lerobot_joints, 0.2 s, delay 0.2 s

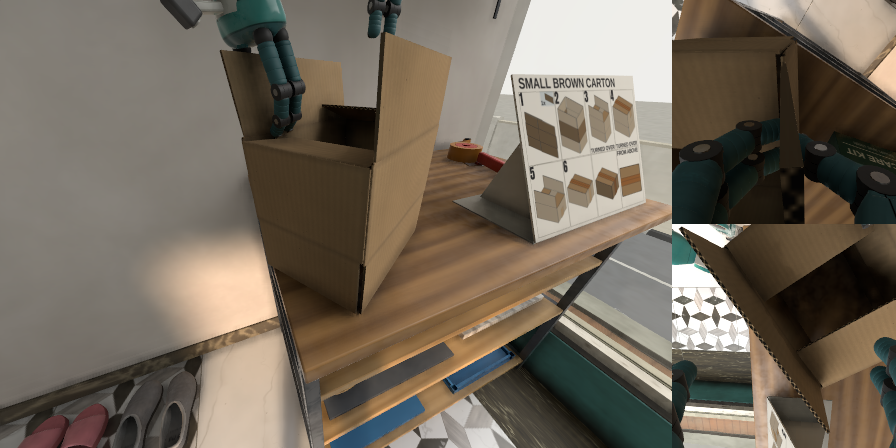R joints 108 44 -70 71 107 -106 30, 506 -111 324, -11 0 -99, 91 39 -10, 126, tips 0 -74 146, 12 73 146, -12 73 147. L joints 127 37 -125 77 -37 55 87, 539 55 207, 4 -17 -99, 67 74 -10, 0, tips 0 11 144, 12 -5 146, -12 -3 145. Torso joints 480. Base. Head -3 32. Camera 197 -5 257, 85 -4 -53, -5 -100 0
{"right_j1.pos": 108.0, "right_j2.pos": 44.1, "right_j3.pos": -70.4, "right_j4.pos": 71.0, "right_j5.pos": 107.1, "right_j6.pos": -106.2, "right_j7.pos": 30.2, "right_grip.pos": 100, "right_thumb_x.pos": 0.0, "right_thumb_y.pos": -74.1, "right_thumb_z.pos": 145.6, "right_index_x.pos": 11.5, "right_index_y.pos": 72.9, "right_index_z.pos": 146.4, "right_middle_x.pos": -11.5, "right_middle_y.pos": 72.8, "right_middle_z.pos": 146.6, "left_j1.pos": 127.1, "left_j2.pos": 36.9, "left_j3.pos": -125.1, "left_j4.pos": 77.1, "left_j5.pos": -37.1, "left_j6.pos": 55.0, "left_j7.pos": 87.0, "left_grip.pos": 0, "left_thumb_x.pos": 0.0, "left_thumb_y.pos": 11.0, "left_thumb_z.pos": 144.0, "left_index_x.pos": 11.5, "left_index_y.pos": -5.4, "left_index_z.pos": 145.9, "left_middle_x.pos": -11.5, "left_middle_y.pos": -2.7, "left_middle_z.pos": 145.0, "t1.pos": 480.4, "forward.pos": 0.0, "left.pos": 0.0, "turn_left.pos": 0.0, "pan.pos": -3.0, "tilt.pos": 32.0}

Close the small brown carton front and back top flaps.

{"right_j1.pos": 112.3, "right_j2.pos": 35.7, "right_j3.pos": -78.3, "right_j4.pos": 53.6, "right_j5.pos": 110.6, "right_j6.pos": -112.4, "right_j7.pos": 25.3, "right_grip.pos": 100, "right_thumb_x.pos": 0.0, "right_thumb_y.pos": -74.1, "right_thumb_z.pos": 145.5, "right_index_x.pos": 11.5, "right_index_y.pos": 73.6, "right_index_z.pos": 146.5, "right_middle_x.pos": -11.5, "right_middle_y.pos": 73.5, "right_middle_z.pos": 146.7, "left_j1.pos": 127.1, "left_j2.pos": 36.8, "left_j3.pos": -125.1, "left_j4.pos": 77.2, "left_j5.pos": -37.2, "left_j6.pos": 54.8, "left_j7.pos": 87.1, "left_grip.pos": 0, "left_thumb_x.pos": 0.0, "left_thumb_y.pos": -6.1, "left_thumb_z.pos": 135.0, "left_index_x.pos": 11.5, "left_index_y.pos": 1.4, "left_index_z.pos": 143.5, "left_middle_x.pos": -11.5, "left_middle_y.pos": 12.7, "left_middle_z.pos": 135.7, "t1.pos": 480.9, "forward.pos": 0.0, "left.pos": -0.2, "turn_left.pos": 0.0, "pan.pos": -3.0, "tilt.pos": 31.9}
